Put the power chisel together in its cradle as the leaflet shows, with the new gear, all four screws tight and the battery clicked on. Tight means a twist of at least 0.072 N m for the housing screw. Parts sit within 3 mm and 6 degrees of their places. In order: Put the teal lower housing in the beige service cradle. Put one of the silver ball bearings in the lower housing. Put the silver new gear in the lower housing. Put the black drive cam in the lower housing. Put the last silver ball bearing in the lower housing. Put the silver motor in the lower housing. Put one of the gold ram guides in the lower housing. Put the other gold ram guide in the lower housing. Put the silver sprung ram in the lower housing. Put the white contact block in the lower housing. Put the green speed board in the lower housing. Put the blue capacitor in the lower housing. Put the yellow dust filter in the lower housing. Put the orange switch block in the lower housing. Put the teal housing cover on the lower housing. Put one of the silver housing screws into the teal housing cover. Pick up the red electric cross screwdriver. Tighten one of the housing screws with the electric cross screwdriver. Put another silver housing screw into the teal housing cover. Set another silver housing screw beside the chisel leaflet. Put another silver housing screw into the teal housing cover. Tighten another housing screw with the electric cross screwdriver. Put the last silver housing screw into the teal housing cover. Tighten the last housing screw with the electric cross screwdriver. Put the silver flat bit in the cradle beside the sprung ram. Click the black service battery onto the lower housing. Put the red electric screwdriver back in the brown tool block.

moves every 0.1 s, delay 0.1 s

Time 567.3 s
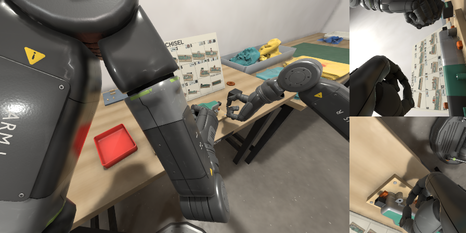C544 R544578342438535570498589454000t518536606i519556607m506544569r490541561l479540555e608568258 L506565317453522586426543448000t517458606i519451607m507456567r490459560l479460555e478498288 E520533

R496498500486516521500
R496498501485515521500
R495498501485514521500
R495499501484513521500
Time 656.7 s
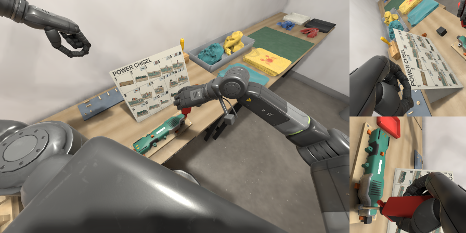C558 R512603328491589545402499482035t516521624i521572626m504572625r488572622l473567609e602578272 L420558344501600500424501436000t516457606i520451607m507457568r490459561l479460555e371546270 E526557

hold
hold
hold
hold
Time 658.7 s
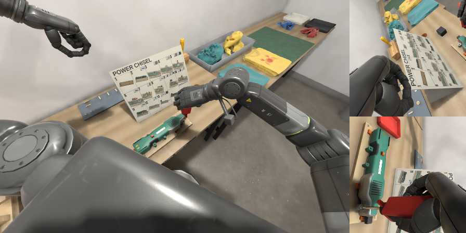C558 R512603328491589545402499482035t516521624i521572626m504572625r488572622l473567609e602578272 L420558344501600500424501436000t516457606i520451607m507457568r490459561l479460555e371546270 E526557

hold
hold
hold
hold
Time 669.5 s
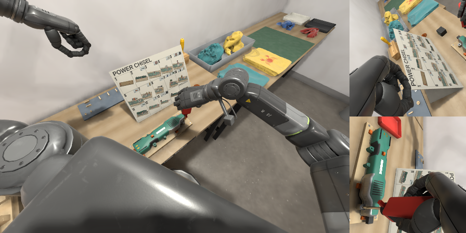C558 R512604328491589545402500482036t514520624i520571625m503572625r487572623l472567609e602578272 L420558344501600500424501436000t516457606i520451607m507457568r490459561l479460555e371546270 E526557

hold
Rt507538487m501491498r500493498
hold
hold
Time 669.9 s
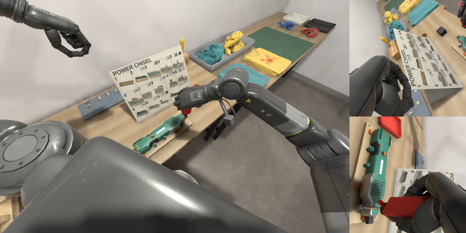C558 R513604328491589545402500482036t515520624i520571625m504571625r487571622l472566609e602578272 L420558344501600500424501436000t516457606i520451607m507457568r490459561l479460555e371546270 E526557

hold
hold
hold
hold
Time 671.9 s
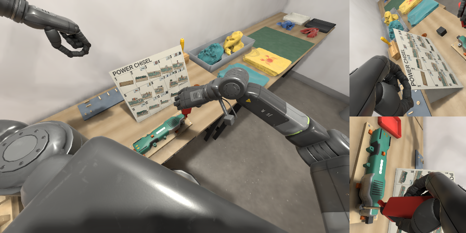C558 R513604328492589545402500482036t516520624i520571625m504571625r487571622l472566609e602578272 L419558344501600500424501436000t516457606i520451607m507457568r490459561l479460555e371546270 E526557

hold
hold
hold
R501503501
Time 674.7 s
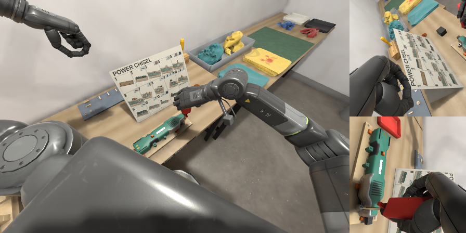C558 R512604328491589545402499482036t513520624i521570626m504571625r487572622l472567609e601578272 L420558344501600500424501436000t516457606i520451607m507457568r490459561l479460555e371546270 E526557

hold
hold
hold
hold
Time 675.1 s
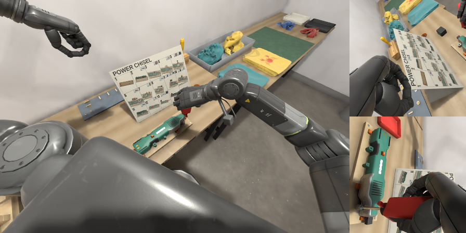C558 R512604328491589545402499482036t513520624i521570626m504572625r487572622l473567609e601578272 L420558345501600500424501436000t516457606i520451607m507457568r490459561l479460555e371546270 E526557

hold
hold
R502502501
R501498501i498480493
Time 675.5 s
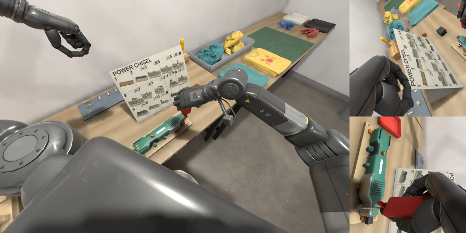C558 R512604328491589545402500482036t513520624i522570626m504572625r487573622l473567609e601578272 L419558344501600500424501436000t516457606i520451607m507457568r490459561l479460555e371546270 E526557

R501495501
R501492501
R501489500
R501488499t502537487i500478493m501490497r501494498
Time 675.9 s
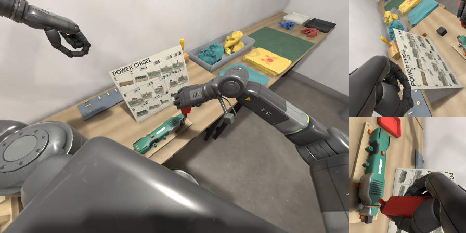C558 R512602328492589544402500482035t518521624i519572625m504571625r487570622l473567609e601577272 L420558344501600500424501435000t516457606i520451607m507457568r490459561l479460555e371546269 E526557

R501490498
R501492498
R501495499t499536487i501477493r500496499
hold
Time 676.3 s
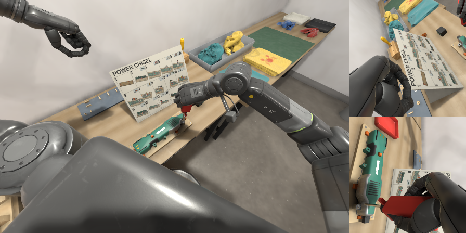C558 R512600328492589545402500482035t518521624i520572625m504571625r487570622l473567609e601576273 L420558344501600500424501435000t516457606i520451607m507457568r490459561l479460555e371546270 E526557

Rt498536487
R501498499
hold
Rt498536487
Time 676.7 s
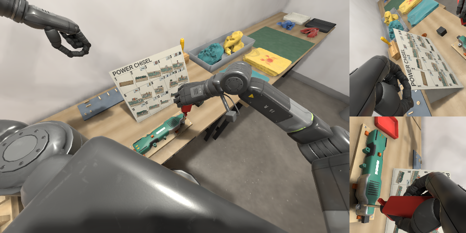C558 R512599328492589545402500482036t517521624i521572626m504572625r487571622l473567609e601576273 L420558344501600500424501436000t516457606i520451607m507457568r490459561l479460555e371546270 E526557

hold
hold
hold
hold
Rt498536487r501494498
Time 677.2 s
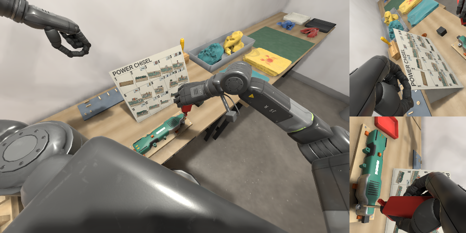C558 R512599328492589545402500482036t516521624i521572625m504572625r487572622l473567609e601576273 L420558344501600500424501436000t516457606i520451607m507457568r490459561l479460555e371546270 E526557

hold
hold
R501498499
hold
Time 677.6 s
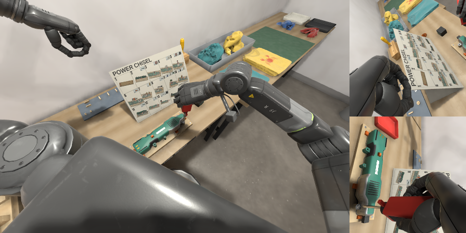C558 R512599328492589545402500482036t514521624i521571625m504572625r487572622l473567609e601576273 L420558344501600500424501436000t516457606i520451607m507457568r490459561l479460555e371546270 E526557

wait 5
Rt498536487m501489497r501494499l501499500
hold
hold
hold
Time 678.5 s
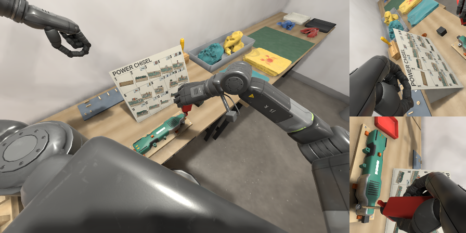C558 R512599328492589545402500482036t512520624i521571625m505572625r488573622l473568609e601576273 L420558344501600500424501436000t516457606i520451607m507457568r490459561l479460555e371546270 E526557

hold
hold
Rt501537487m500490497l502498499
hold
hold
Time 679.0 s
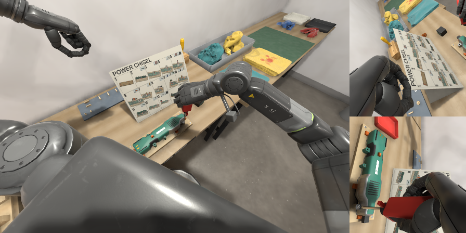C558 R512599328492589545402500482036t512520624i521570625m505572625r488573622l474568609e601576273 L420558344501600500424501436000t516457606i520451607m507457568r490459561l479460555e371546270 E526557

Rt502537487l501499500
hold
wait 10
Rt503537487r500493498l501499500
hold
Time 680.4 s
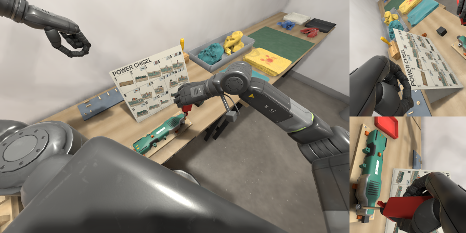C558 R512599328492589545402500482036t513520624i521571625m505572625r488573622l474568609e601576273 L420558344501600500424501436000t516457606i520451607m507457568r490459561l479460555e371546270 E526557

hold
hold
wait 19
Rt503537487i498478493m500489497r500494499
hold
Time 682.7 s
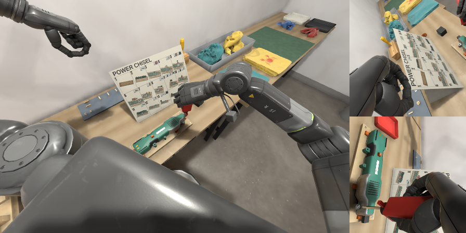C558 R512599328492589545402500482036t513520624i521571625m505572625r488572622l474568609e601576273 L420558344501600500424501436000t516457606i520451607m507457568r490459561l479460555e371546270 E526557

hold
hold
hold
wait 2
R502487498 L496502500
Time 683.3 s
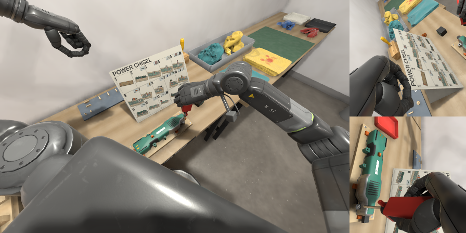C558 R512599328492589545402500482036t514520624i519571625m504572625r487572622l474567609e601576273 L420558344501600500424501436000t516457606i520451607m507457568r490459561l479460555e371546270 E526557

R505475496 L490506501501501501500
R517469494500501500500 L485509502502501502500
R530473492500502500500 L482511503503502502500
R542481493500504500500 L482512504503502502500
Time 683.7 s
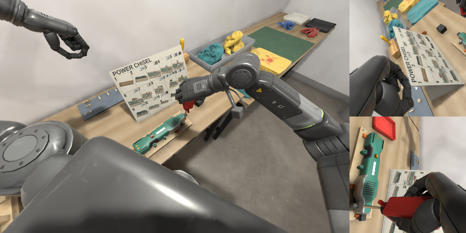C558 R517590326492589545401500483036t514520624i519571625m504571625r487572622l474567609e606571271 L415561345499600501423500436000t516457606i520451607m507457568r490459561l479460555e371546266 E526557

R549488493500504500500 L482512504503501502500
R552493493500504500500 L482512504503501503500
R551494492500504500500 L481513504503502503500
R551495493500504500500 L480514504503502502500
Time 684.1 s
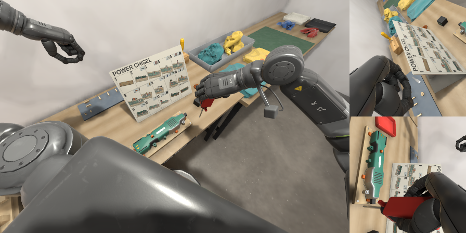C558 R536586324494589545401499489036t514520624i519571625m504571625r487572622l474567609e617570259 L406567348496600506421501438000t516457606i520451607m507457568r490459561l479460555e370546263 E526557

R551496494500504500500 L480514504503502502500
R551495494500504500500 L480514504502501502500
R551494493500504500500t501537487i501479494 L482512504502501502500
R551494493500504499500 L486509504502501502500
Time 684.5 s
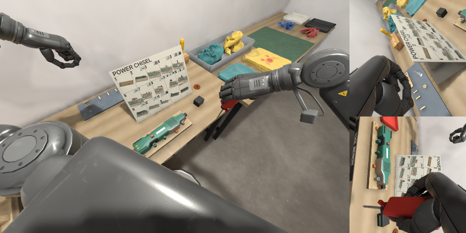C558 R560584322497589546400499495036t514520624i519571625m504571625r487572622l474567609e626569245 L396574350494599509420501440000t516457606i520451607m507457568r490459561l479460555e370547261 E526557

R551495493500504499500 L491505503502501502500
R550496493499504500500 L496502502
R551496493499504500500
R553495492500504500500 L501499500
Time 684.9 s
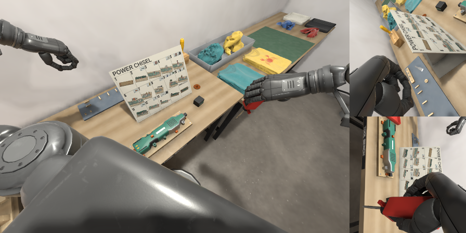C558 R581583319500589545400499501036t514520624i520571625m505572625r487572622l474567609e630567234 L394576351492599511419500441000t516457606i520451607m507457568r490459561l479460555e370547261 E526557

R552494492500504500500
R541495493500503500500
R527495496500502500500
R512497499
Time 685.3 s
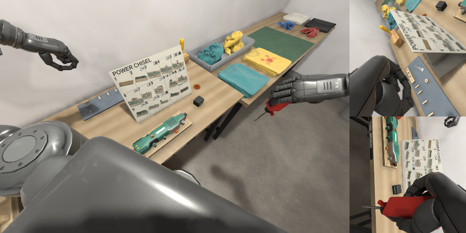C558 R598581317501589545400499505036t514520624i520571625m505572625r487572622l474567609e632565227 L393575351492599511419500441000t516457606i520451607m507457568r490459561l479460555e370547261 E526557

R504498500
hold
hold
hold
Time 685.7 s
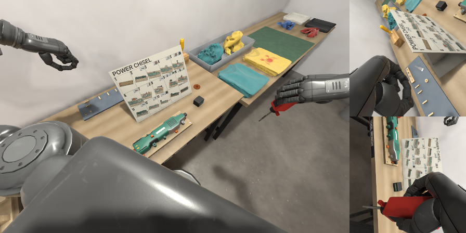C558 R599581317502589545400499505036t514520624i520571625m505572625r487572622l474567609e632565227 L393576351492599511419500441000t516457606i520451607m507457568r490459561l479460555e370547261 E526557

hold
L502499499
Rt500537487i500478493
hold
hold
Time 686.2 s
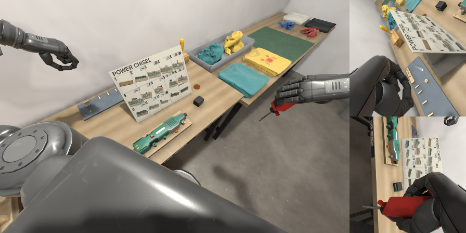C558 R599581317502589545400499505036t514520624i520571625m505572625r487572622l474568609e632565227 L394576351492599511419500441000t516457606i520451607m507457568r490459561l479460555e370547261 E526557

hold
R501500500 L501500500
R501505501e500505501 L501505500e500504500
R501512501e500512501 L501511500e500507499
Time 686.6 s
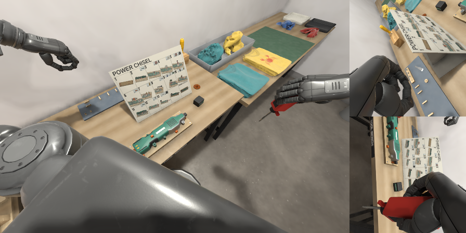C558 R599582317502589545400499505036t513520624i521571625m505572625r487572622l474568609e632564227 L394576351492599511419500441000t516457606i520451607m507457568r490459561l479460555e370546261 E526557

R501518500e501518500 L501517499e501511498
R501521499e501522500 L501521499e501514498
R501526499e501525499 L501526499e501517498
R501525500e501525500 L501526500e501518499
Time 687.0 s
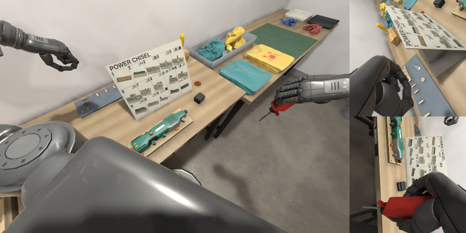C558 R598582317502589545400499505036t513520624i521571625m505572625r487572622l474568609e632565227 L393577350492599511419500441000t516457606i520451607m507457568r490459561l479460555e370544259 E526557

R502524500e501525500 L501524501e501519500
R502522500e501524501 L501522501e501519500
R501520500e501522501 L501520500e502518500
R501518500e502520502 L501518500e502517500
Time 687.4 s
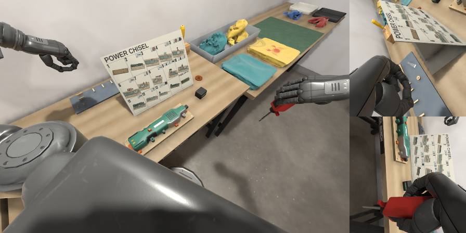C559 R598583315502589545400499505036t513520624i521571625m505572625r487572622l474568609e632566225 L393577349492599511419500441000t516457606i520451607m507457568r490459561l479460555e370542257 E526557

R501521500e502523501 L501521500e502519501
R501521500e502523502 L501521500499500500500e502519501
R501521500e502522502 L501521500e502519500
R501518500e503521502 L501519500e502518500
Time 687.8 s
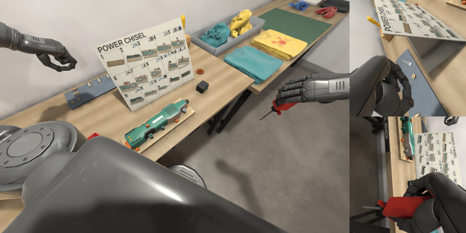C560 R597583313502589545400499505036t513520624i521571625m505572625r487572622l474568609e631566223 L391577346492599510419500441000t516457606i520451607m507457568r490459561l479460555e370540255 E526557

R501521500e503523502 L501521500e503520499
R501522500e503524502 L501521500e503521500
R501521500499500500500e503523502 L501520500e503521500
R501518500l500499500e503521502 L501518500e503519499
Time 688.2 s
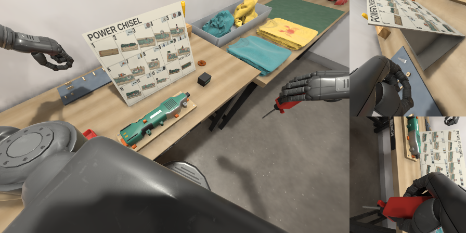C562 R595581309502589545400499505036t513520624i521571625m505572625r487572622l474568609e631564220 L390575342492599510419500441000t516457606i520451607m507457568r490459561l479460555e369537250 E526557

R501518499e503522501 L501519500e503519499
R500517499e503522501 L501518500e504518499
R500516499e504521502 L501517499e504519499
R501512500501500500500e504521503 L500513499e504520499
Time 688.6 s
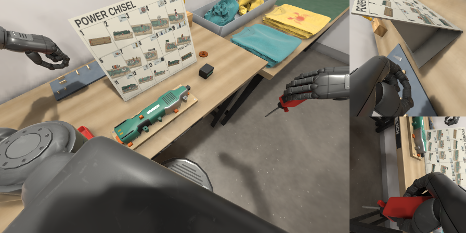C564 R593580305502590545400500505036t513520624i521571625m505572625r487572622l473568609e630565217 L388574338492599510419500441000t516457606i520451607m507457568r490459561l479460555e369537246 E526557

R501507499e503515502 L500508500501500500500e503515499
R501501499 L500502500
R500498499
hold
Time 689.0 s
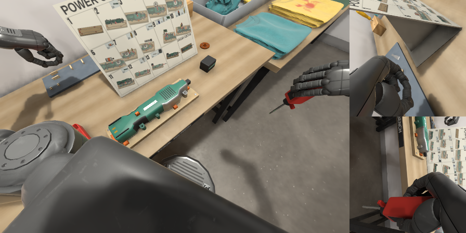C565 R592577303502589545400500505036t513520624i521571625m505572625r487572622l473568609e630564216 L386571336492599511419500441000t516457606i520451607m507457568r490459561l479460555e368536244 E526557

hold
hold
hold
hold
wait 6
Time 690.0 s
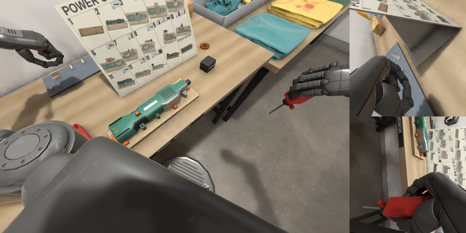C565 R592577303502589545400500505036t513520624i521571625m505572625r487572622l473568609e630564216 L386571336492599511419500441000t516457606i520451607m507457568r490459561l479460555e368536244 E526557

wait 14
Lt502496500i500501502
Lt501509511i497486514m500500501
Lt499531519i495461519m500500502r500500502l500500501
Lt497544515i496451513m500500505r500500503l500500502
Lt499540506i499464502m499500505r499499503l500501504
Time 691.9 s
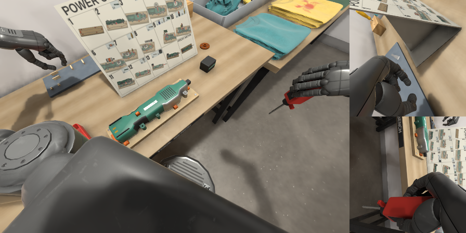C565 R592577303502589545400500505036t513520624i521571625m505572625r487572622l473568609e630564216 L386571336492599511419500441034t516485625i515414627m507457571r490459563l479460556e368536244 E526557

Rm501489496l502498499 Lt500526498r500501503
Lt500514497i500492498r500500502
Lr500501501
Ri499478493l501500500 Li500497499r500500501
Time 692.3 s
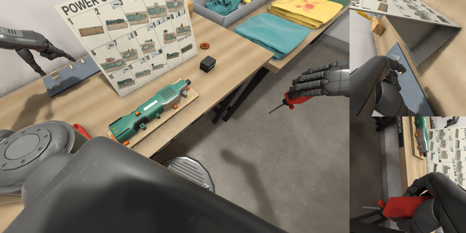C565 R592577303502589545400500505036t513520624i521570625m505571625r487572622l474567609e630564216 L386571336492599511419500441071t515512623i515395624m506457574r490460566l479461559e368536244 E526557

L501499502t500492501i500508501
L502500511500499500500t500490501i500511501
L502502522500497500500t500488501i500510500
L503505534501496500500t500488500i500507499
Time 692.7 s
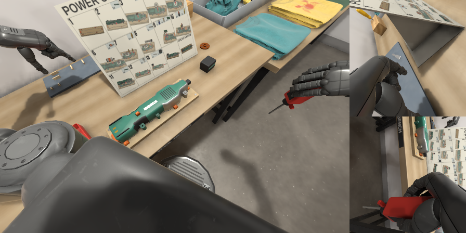C564 R592577303502589545400500505036t513520624i520571625m505571625r487572622l474568609e630564216 L387572342492599511421500439053t515501624i515408626m506457574r490460566l479461559e368536248 E526557

Rt501537487m500490497l499500500 L504506541501495501500t500487500i500509499
L504507544501495501500t500487500i500512500
L505506543501495501500t500487500i500512500
Rl501499500 L509506542501494501500t500489500i500512500
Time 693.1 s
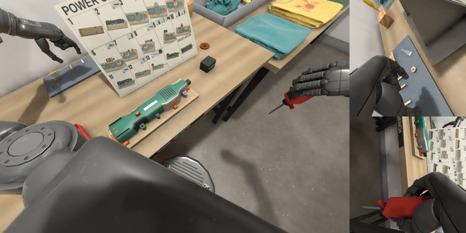C565 R592577303502589545400500505036t513520624i520571625m505572625r487572622l473568609e630564216 L388575360491599511425500433030t515484624i515422625m506457574r490460566l479461559e369537263 E526557

L513505541501494501500t500490500i500512500
L518504540501494500500t500492500i500510500
L521503538501494500500t500492500i500505500
L523504537501494500500t500492500i500505500
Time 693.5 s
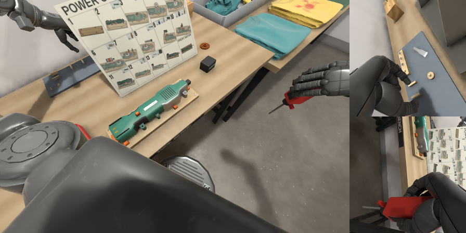C565 R592577303502589545400500505036t513520624i520571625m505572625r487572622l473568609e630564215 L395578377490599510432500427015t515474624i515432625m506457574r490460566l479461559e372541279 E526557

L524505537501493501500t500497500i500505500
L523505537501493501500t500496500i500505500
L523506536501494500500t500499500i500502500
L522512534501496500500t500494499i500505499m500500499r500500499l500500499
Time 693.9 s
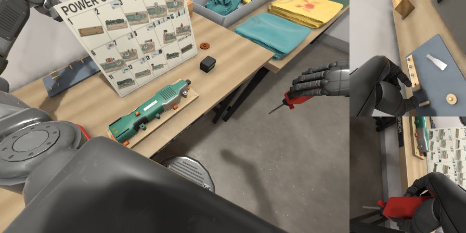C565 R592577303502589545400500505036t513520624i520571625m505572625r487572622l473568609e630564215 L405581393489599509438500421008t515470624i516436626m506457574r490460566l479461559e379548295 E526557

L520517528t500498500i500502500m501500500r500501500l500500501
L515517520500499501500i500503499r500501500l500500501
L509512511t501495498i501506498m500500499r500500499l500500499
L504505504501499500500t500500501i499500500m500500501r500499500l499500500
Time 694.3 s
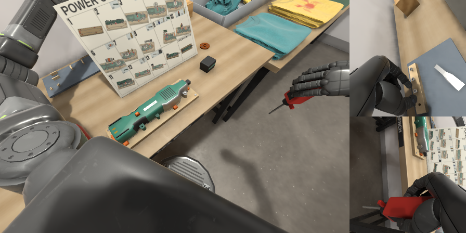C565 R592577303502589545400500505036t513520624i520571625m505572625r487572622l473568609e630564215 L409588400488599508439500420003t515467624i516441624m507457574r490460566l479461560e385552304 E526557

Lt500501500i499498501l499500500
Lr500500501l500500501
Lt500501500
hold
hold
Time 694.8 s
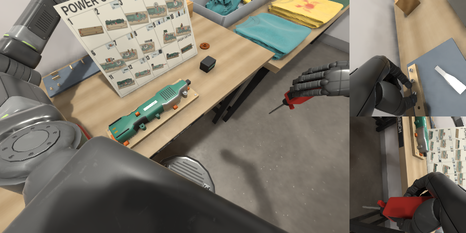C565 R592577303502589545400500505036t513520624i520571625m505572625r487572622l473568609e630564215 L410588401488599509440500420005t515468624i515439625m507457575r490460566l479461560e385552304 E526557

hold
L499497498
hold
hold
hold
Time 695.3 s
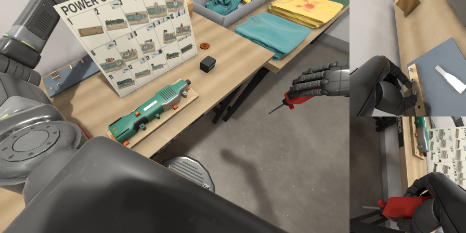C565 R592577303502589545400500505036t513520624i520571625m505572625r487572622l473568609e630564215 L409588400488599509440500420005t515468624i515439625m507457575r490460566l479461560e385552304 E526557

L500500499
L500501499
L499502499
L499502500
L499503500
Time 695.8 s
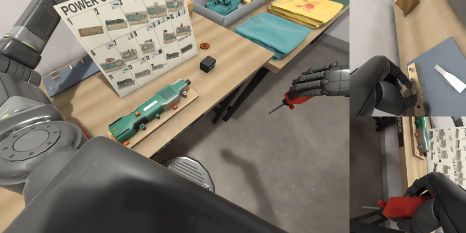C565 R592577303502589545400500505036t513520624i520571625m505572625r487572622l473568609e630564215 L409589401488599509440500420005t515468624i515439625m507457575r490460566l479461560e385552304 E526557

L500503499
L500503499
hold
hold
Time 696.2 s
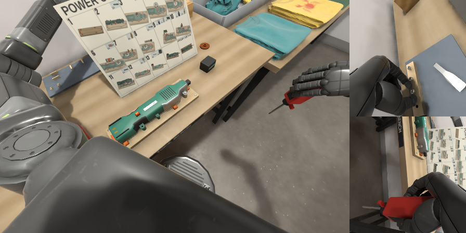C565 R592577303502589545400500505036t513520624i520571625m505572625r487572622l473568609e630564215 L409591401488599509440500420005t515468624i515439625m507457575r490460566l479461560e385553304 E526557

hold
L501499499
L501500499
L501501499
L501501499
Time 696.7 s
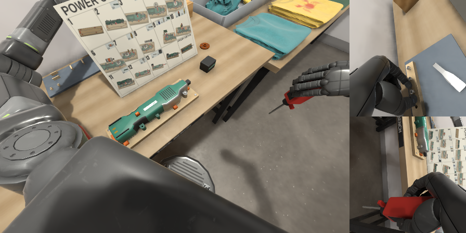C565 R592577303502589545400500505036t513520624i520571625m505572625r487572622l473568609e630564215 L409592401488599509440500420005t515468624i515439625m507457575r490460566l479461560e385553304 E526557

hold
L500500498
hold
Li500499500
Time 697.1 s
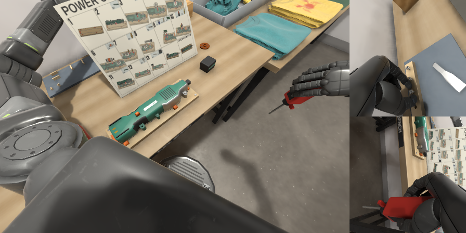C565 R592577303502589545400499505036t513520624i520571625m505572625r487572622l473568609e630564215 L409592401488599509440501420005t515468624i515439625m507457575r490460566l479461560e385553304 E526557

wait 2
Lt500495500i501504500
hold
Li500505500
Lt500496500i500506500
Lt500496500i501506500
